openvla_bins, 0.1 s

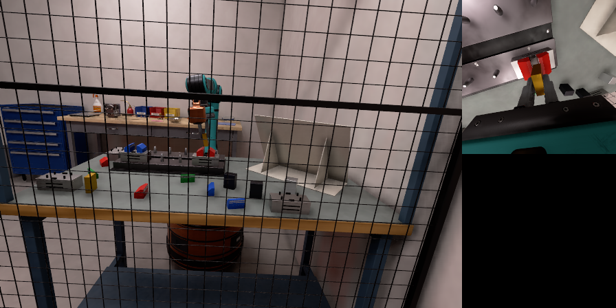R -117 -83 1009, 14 98 15, 99 -14 -4, 18. Base. Camera 346, 6 -97 -25

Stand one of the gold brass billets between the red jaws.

129 130 128 128 128 128 0 128 128 128
